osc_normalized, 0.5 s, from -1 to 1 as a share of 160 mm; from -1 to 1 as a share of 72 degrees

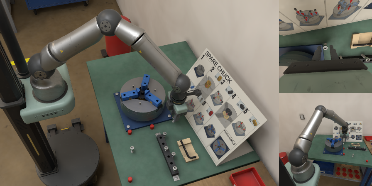R 556 -309 51, 0 0 -100, 0 -100 0, 28. Base. Camera 155 -968 1140, 21 59 -78, 95 -31 1

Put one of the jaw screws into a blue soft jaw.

[0.000, 0.001, -0.042, 0.000, 0.000, 0.000, 1.00, 0.000, 0.000, 0.000]
